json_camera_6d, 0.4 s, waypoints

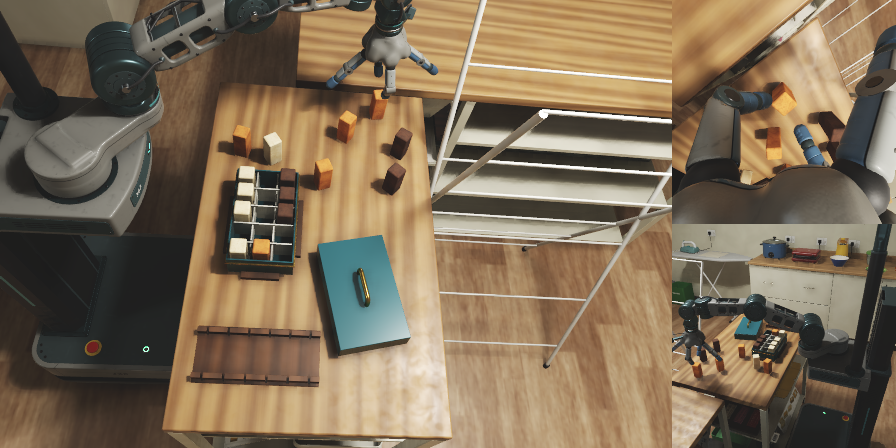R 110 -339 1230, -1 48 88, 18 86 -47, 49, tips 0 -34 158, 125 0 138, 0 34 158, -124 0 138. Base. Camera 1011, 10 -49 -87
{"arm": {"position": [0.110, -0.339, 1.230], "rotation": [0.984, -0.153, 0.093, 0.179, 0.865, -0.470], "gripper": 0.049, "thumb": [0.000, -0.034, 0.158], "index": [0.125, 0.000, 0.138], "middle": [0.000, 0.034, 0.158], "ring": [-0.124, 0.000, 0.138]}, "base": [0.000, 0.000, 0.000]}

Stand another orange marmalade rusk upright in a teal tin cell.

{"arm": {"position": [0.109, -0.317, 1.266], "rotation": [0.986, -0.149, 0.076, 0.167, 0.867, -0.469], "gripper": 0.049, "thumb": [0.000, -0.034, 0.158], "index": [0.124, 0.000, 0.138], "middle": [0.000, 0.035, 0.158], "ring": [-0.124, 0.000, 0.138]}, "base": [0.000, 0.000, 0.000]}
